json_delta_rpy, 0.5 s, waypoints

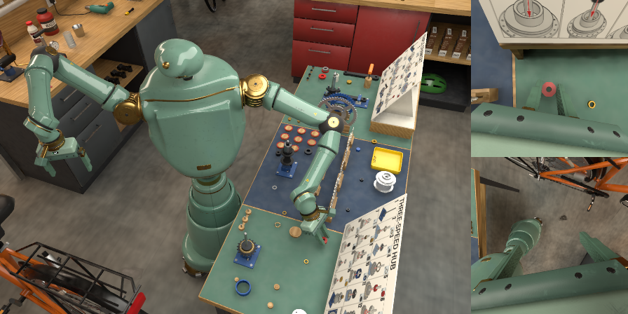R 306 -419 1271, 0 0 -100, 0 -100 0, 110. L 486 421 888, 35 36 -86, 71 -70 0, 27. Base. Camera 1167 89 2143, -68 3 -73, 13 99 -8

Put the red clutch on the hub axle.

{"right": {"position": {"x": 0.1, "y": -0.3, "z": -0.1}}, "left": {"position": {"x": 0.4, "y": -161.5, "z": 109.7}, "rotation": {"roll": 0.1, "pitch": 0.3, "yaw": -24.5}, "grip": 0.16}}
